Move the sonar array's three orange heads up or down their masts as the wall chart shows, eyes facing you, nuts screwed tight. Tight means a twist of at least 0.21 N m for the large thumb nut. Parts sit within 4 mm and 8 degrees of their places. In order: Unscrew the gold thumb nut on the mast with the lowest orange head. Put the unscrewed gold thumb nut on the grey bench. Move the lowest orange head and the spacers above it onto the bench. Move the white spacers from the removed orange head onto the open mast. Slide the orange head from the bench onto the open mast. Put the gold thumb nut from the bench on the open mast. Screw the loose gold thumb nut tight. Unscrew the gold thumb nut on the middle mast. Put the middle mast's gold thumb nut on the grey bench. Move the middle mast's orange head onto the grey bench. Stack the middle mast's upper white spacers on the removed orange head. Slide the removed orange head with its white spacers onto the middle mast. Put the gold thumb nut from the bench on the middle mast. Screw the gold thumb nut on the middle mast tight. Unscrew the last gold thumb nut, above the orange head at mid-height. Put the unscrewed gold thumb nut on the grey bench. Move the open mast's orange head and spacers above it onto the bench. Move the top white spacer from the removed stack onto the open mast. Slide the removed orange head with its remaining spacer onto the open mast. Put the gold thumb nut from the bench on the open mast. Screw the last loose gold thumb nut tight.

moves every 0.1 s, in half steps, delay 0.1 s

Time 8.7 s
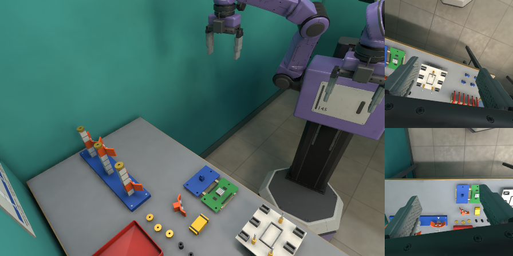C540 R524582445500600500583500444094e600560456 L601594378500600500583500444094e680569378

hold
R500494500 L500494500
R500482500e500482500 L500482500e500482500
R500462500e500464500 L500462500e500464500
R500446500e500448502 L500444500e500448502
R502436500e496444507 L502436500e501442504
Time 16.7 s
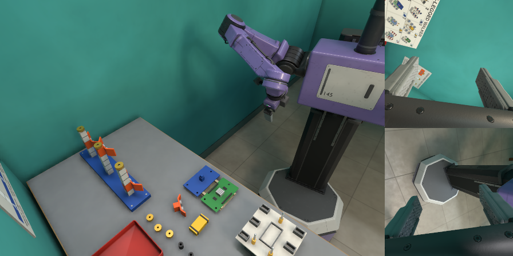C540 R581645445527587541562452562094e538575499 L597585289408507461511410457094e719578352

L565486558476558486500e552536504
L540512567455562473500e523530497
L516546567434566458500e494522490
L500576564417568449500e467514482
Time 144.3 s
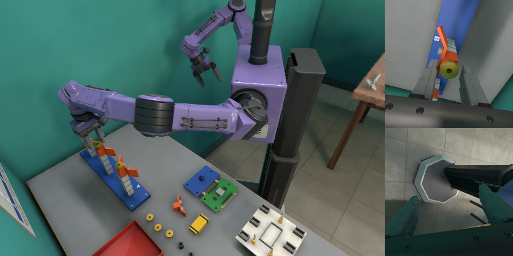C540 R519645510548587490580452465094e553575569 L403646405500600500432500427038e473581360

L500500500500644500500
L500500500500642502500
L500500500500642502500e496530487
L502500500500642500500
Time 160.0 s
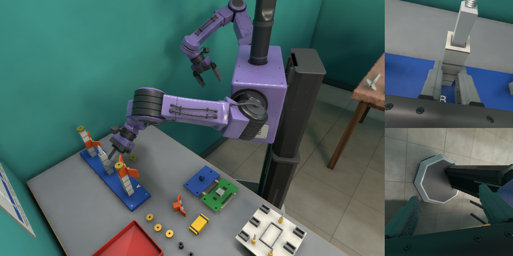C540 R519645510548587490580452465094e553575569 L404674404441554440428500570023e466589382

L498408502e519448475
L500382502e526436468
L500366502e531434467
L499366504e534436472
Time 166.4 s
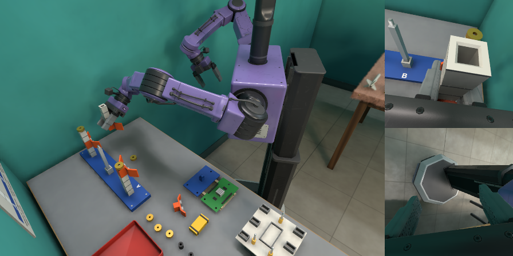C540 R519645510548587490580452465094e553575569 L396648436441555441429500570028e470584404

L503442431e508452434
L503468401e507460412
L503488378e508468396
L502498370e513476390
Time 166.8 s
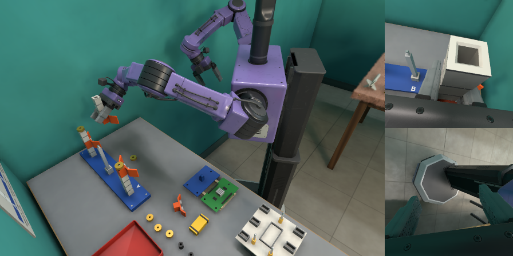C540 R519645510548587490580452465094e553575569 L396635427441554441429500570028e472575393

L504500374e516482395
L505502389e518490408
L503510419e510500435
L502522449
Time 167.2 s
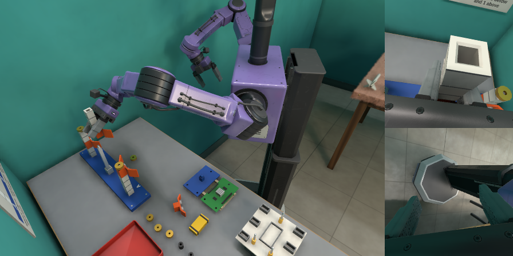C540 R519645510548587490580452465094e553575569 L397635405441554441429500570028e474572375

hold
L501512494
L502502500
hold
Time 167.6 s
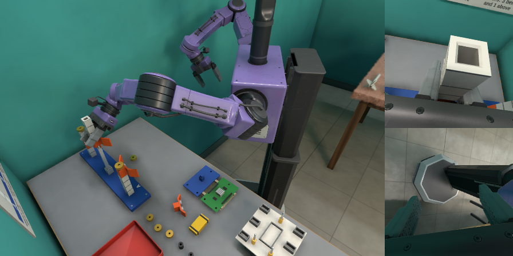C540 R519645510548587490580452465094e553575569 L397638398441554440429500570028e475572370

hold
hold
L500512500
L500524500
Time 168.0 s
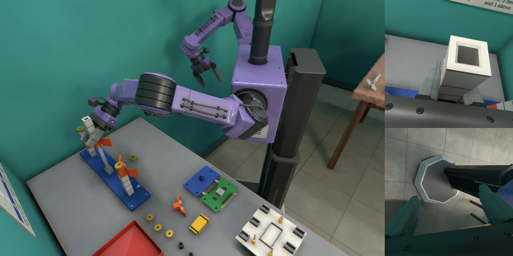C540 R519645510548587490580452465094e553575569 L397638398441554440429500570028e475572370

L500538498
L500542500
L500544500
L500546502e487524506
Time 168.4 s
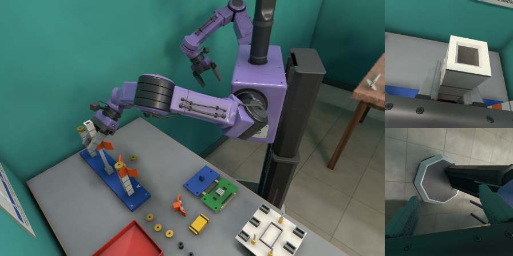C540 R519645510548587490580452465094e553575569 L397643398441554440429500570028e473574371

L500546502
L500544502
L500544502
L500544502
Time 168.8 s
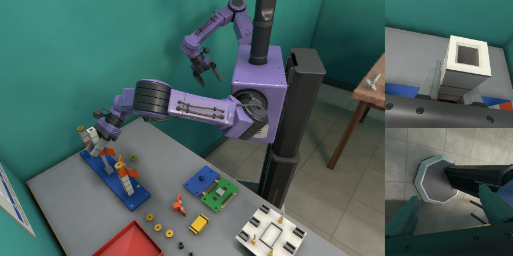C540 R519645510548587490580452465094e553575569 L397651398441554440429500570028e471578372

L500548502
L500546502e488524508
L500546502e488526508
L500544502e488528508
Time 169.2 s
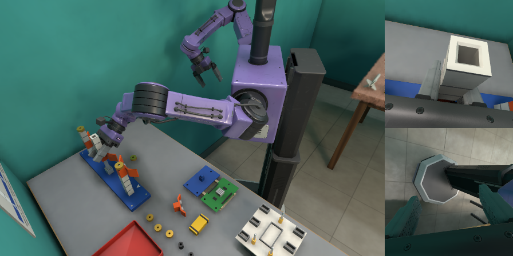C540 R519645510548587490580452465094e553575569 L397659398441554440429500570028e469581374

L500548502
L500548502
L500544502
L500534502
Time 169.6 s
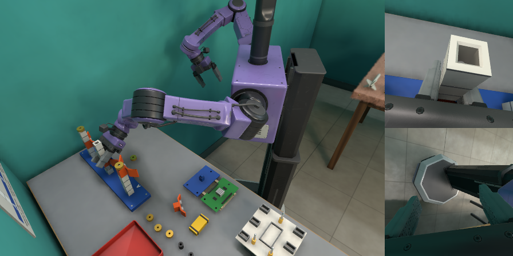C540 R519645510548587490580452465094e553575569 L397667398441554440429500570028e467586376

L500520502
hold
L500502502
hold
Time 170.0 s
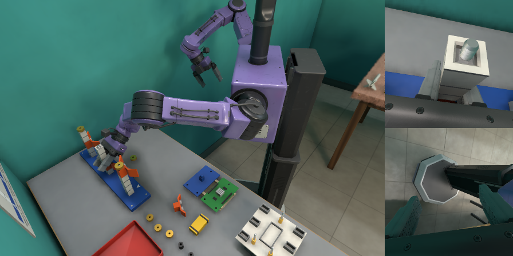C540 R519645510548587490580452465094e553575569 L397672398441554440429500570028e466588378

hold
hold
L500500500
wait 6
L500500502500500500518
hold
hold
hold
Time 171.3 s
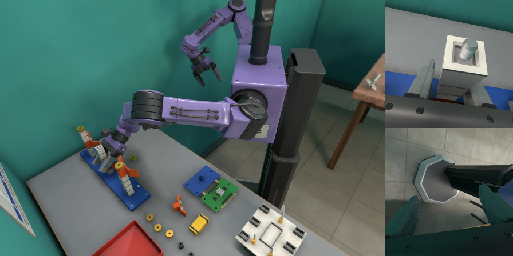C540 R519645510548587490580452465094e553575569 L397672398441554440429500570046e466588378

L502496500
L507482507
L519462520
L539444540
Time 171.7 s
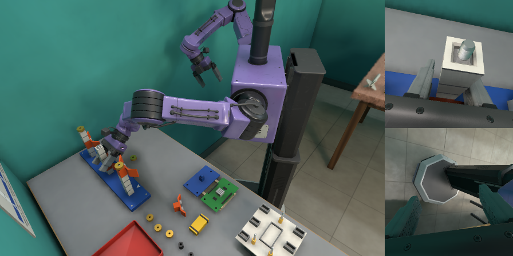C540 R519645510548587490580452465094e553575569 L398670399441554440429500570046e467588378

L556438558e515454519
L560448560504496501500
L553468553516490501504
L541492540544472504500
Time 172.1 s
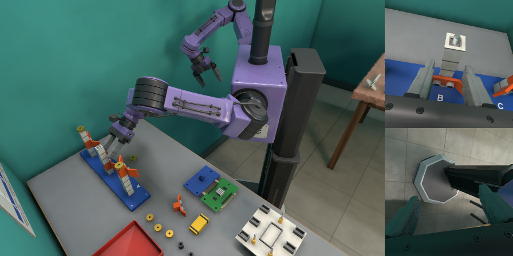C540 R519645510548587490580452465094e553575569 L407661408441555441428499570046e469580380

L534510535570452507500e506492467
L531520530586436506500e505502452
L529526530589428503500e504508448
L531528530584420498500e503512450
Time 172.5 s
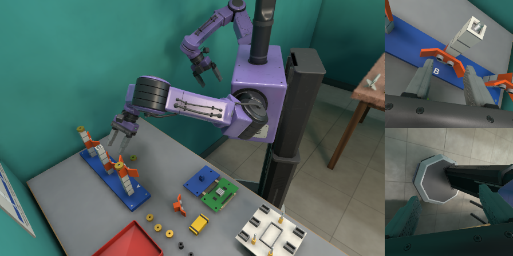C540 R519645510548587490580452465094e553575569 L413662414454575452413473541050e470578377

L530528534579416493500e503516454
L530528532574412488500e502520460
L529528532568408483500e501522462
L529528530562406475500e499528465
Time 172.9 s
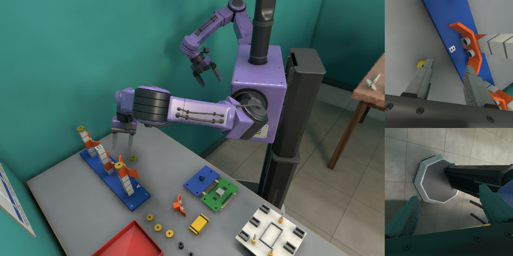C540 R519645510548587490580452465094e553575569 L418667420476594475407471479050e471580369

L527532528552410471500
L522542523537434475500
L517556518521460484500
L510566510
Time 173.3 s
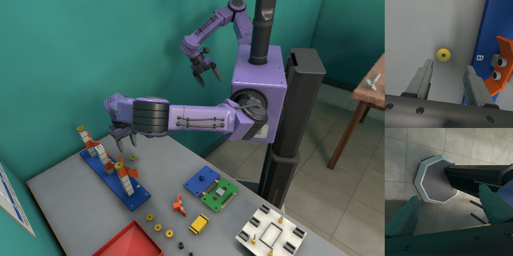C540 R519645510548587490580452465094e553575569 L423673425498600498427497432050e471585364

L505566505
L502546500
hold
hold
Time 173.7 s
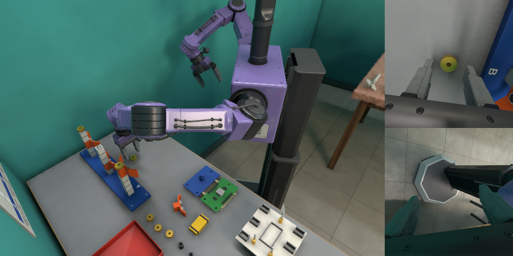C540 R519645510548587490580452465094e553575569 L424683426500600500430500429050e469589366

hold
hold
L500502500
L500516500e496516499
L500530500
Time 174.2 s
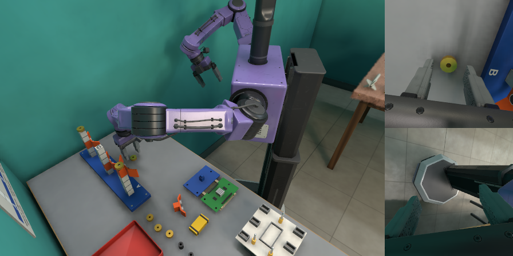C540 R519645510548587490580452465094e553575569 L424683425500600500429500429050e468590366

L500532500
L500526498
L500516500
L502510500500498500460
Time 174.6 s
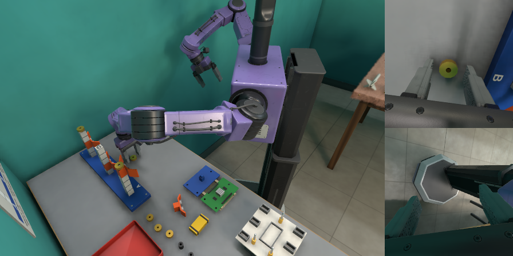C540 R519645510548587490580452465094e553575569 L423688425500600500429500429050e468593366

L500504500500500500460
L500500500500500500460
L500500500500500500490
L500496500500500500490
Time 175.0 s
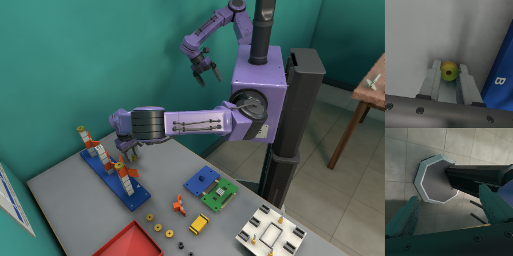C540 R519645510548587490580452465094e553575569 L424689425500600500430500429027e467593367

L500472500500500500490
L500442500
L500406500e518456481
L500380500e523448478
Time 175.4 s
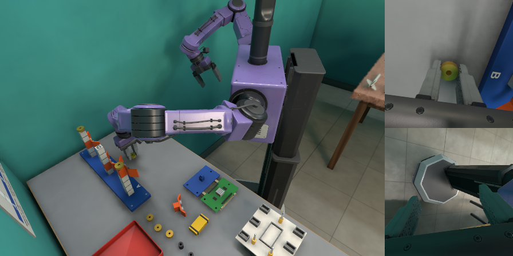C540 R519645510548587490580452465094e553575569 L423683425500600500430500429027e468591366

L502364500e526444479
L500360498e527442485
L498364498e529446489
L493372493500496498500e526452493
